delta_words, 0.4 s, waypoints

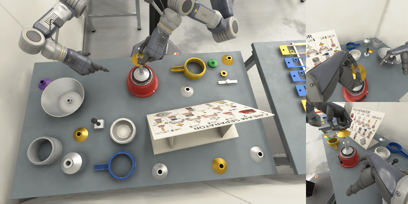R -230 620 400, 35 80 48, 74 8 -67, 72, tips 15 -12 123, 15 106 124, 6 43 74, -10 40 66, -21 39 59. L -44 550 381, -62 79 4, 5 -1 100, 11, tips 17 -28 107, 18 -63 109, 7 -45 63, -10 -43 55, -22 -42 50. Base. Camera 791, 2 94 33, 100 -2 0

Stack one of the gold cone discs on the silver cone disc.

R right 0 open 1i500500500m500501499r500500500l501500500 L right 1 down 8 tipaway 1 close 11t501496498i500508497m500500500r500500500l501501501
